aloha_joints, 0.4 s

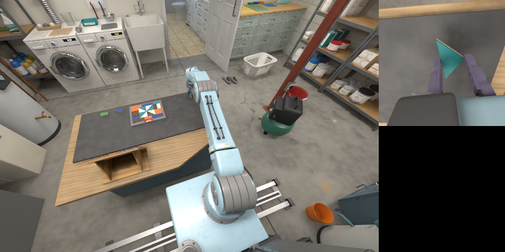R joints 10 75 0 40 -11 61 -37, 805 -110 51, 22 5 -97, 14 -99 -1, 34. Torso joints 595. Base. Camera 10 160 744, 57 -19 -80, -32 -95 0
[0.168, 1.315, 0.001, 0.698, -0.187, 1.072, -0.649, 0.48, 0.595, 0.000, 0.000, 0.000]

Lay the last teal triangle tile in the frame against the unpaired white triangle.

[0.044, 1.256, -0.153, 0.793, -0.114, 1.129, -0.085, 0.39, 0.595, 0.000, 0.000, 0.000]
